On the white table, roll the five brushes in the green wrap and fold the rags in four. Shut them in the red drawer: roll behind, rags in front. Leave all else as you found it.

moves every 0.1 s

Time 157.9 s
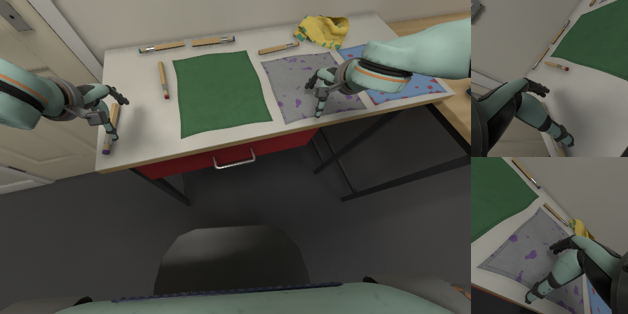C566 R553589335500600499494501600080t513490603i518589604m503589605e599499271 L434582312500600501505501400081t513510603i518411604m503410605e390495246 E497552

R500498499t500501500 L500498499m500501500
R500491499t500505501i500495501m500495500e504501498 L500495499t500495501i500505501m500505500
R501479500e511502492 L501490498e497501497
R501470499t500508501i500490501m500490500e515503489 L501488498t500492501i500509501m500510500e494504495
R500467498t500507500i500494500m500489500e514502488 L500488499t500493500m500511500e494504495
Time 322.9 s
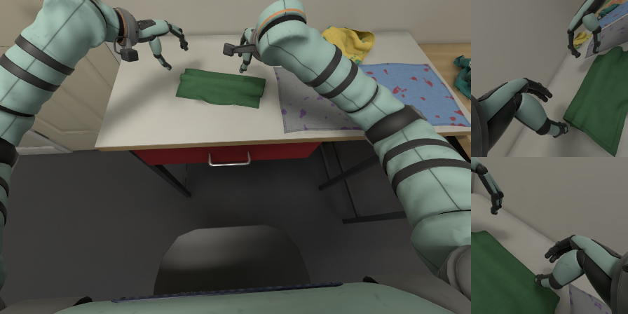C566 R505578358474594520502480598036t513515604i518563605m503564605e580571299 L460578360527595518440531426057t513495604i518427605m504426605e392564279 E497552

L492505504504515497500t500504500i500495500m500496500
L494505503504515496500t500502500i500499500m500500501
L494505502504515496500t500504500i500495500m500496500
L493504503504514496500t500502500i500499500m500501500
L493504503504514497500t500504500i500495500m500495499
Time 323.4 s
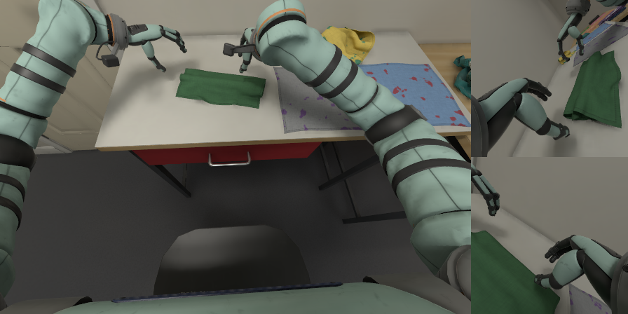C566 R505578358474594520502480598036t513515604i518563605m503564605e580571299 L456581362538591516425541448065t513500604i518422605m504422605e396570280 E497552

L494505503504515497500t500502500i500499500m499500500
L494505503504515497500t500504500i500496500m500495500
L493505502504515497500t500501500i500499500m500500501
L492505502504515497500t500503500i500496500m500495500
L493504503504514497500t500501500i500499500m500499500
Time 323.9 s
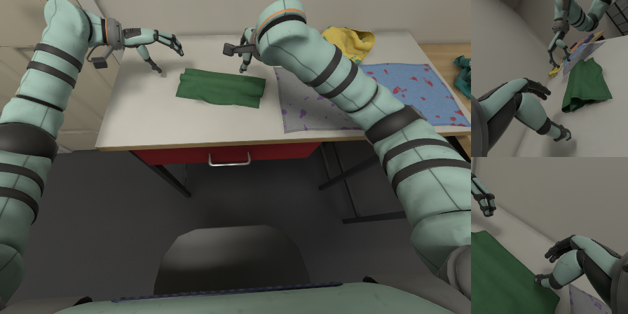C566 R505578358474594520502480598036t513515604i518563605m503564605e580571299 L452585363548587510416549475073t513504604i518418605m503419606e404570286 E497552

L494504503503514497500t500503500i500497500m500495500
L493504503503515497500
L496503501503511498500t500502500
hold
hold
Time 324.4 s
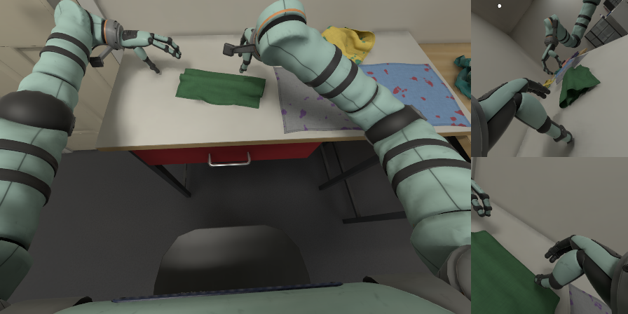C566 R505578358474594520502480598036t513515604i518563605m503564605e580571299 L449588365554584504416555496080t512507604i518415605m503414606e416560294 E497552

L500498496500500501500
hold
Rt500501500i500499500m500499500 L501498497t500499500i500501500
R500498497t500503500i500498500 L503495497499496502500t500498501
R500497493499501500500t500507499i500495499m500497499 L505492495497491504500t500493501i500504501m500501500
